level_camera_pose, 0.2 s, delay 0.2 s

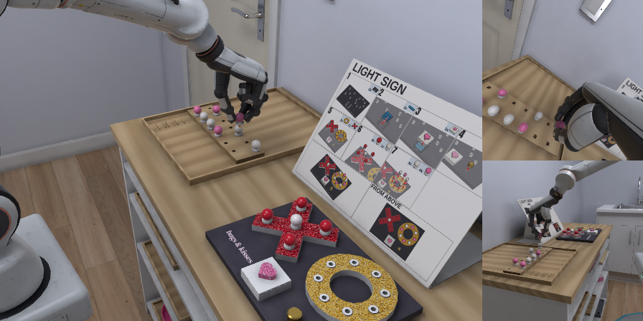R -4 527 1024, 0 100 1, 89 -1 45, 13, tips 21 48 176, 34 81 178, 9 84 178, -14 60 80, -31 59 73. Base. Camera 639, 0 54 84, 100 0 0
R499632506500600501589499545013t500500500i500500500m500500500r500500500l500500500 B500500500

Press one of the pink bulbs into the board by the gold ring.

R504630484500600500591500541001t502520493i498490496m500490496l501500500
